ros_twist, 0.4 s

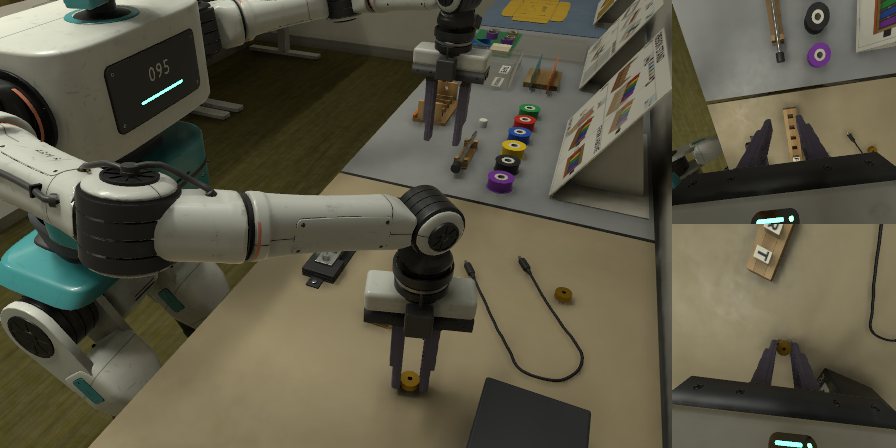R 583 -144 23, 0 0 -100, 98 22 0, 25. L 515 331 156, 0 0 -100, 100 -7 0, 44. Base. Camera 661 -628 613, -29 77 -57, 94 35 0

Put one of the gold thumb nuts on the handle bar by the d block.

right_twist: {linear: {x: -0.005, y: 0.004, z: 0.093}, angular: {x: 0.00, y: 0.00, z: 0.00}}
right_gripper: {position: 0.021}
left_twist: {linear: {x: 0.000, y: 0.000, z: 0.000}, angular: {x: 0.00, y: 0.00, z: 0.00}}
left_gripper: {position: 0.044}
cmd_vel: {linear: {x: 0.000, y: 0.000}, angular: {z: 0.000}}
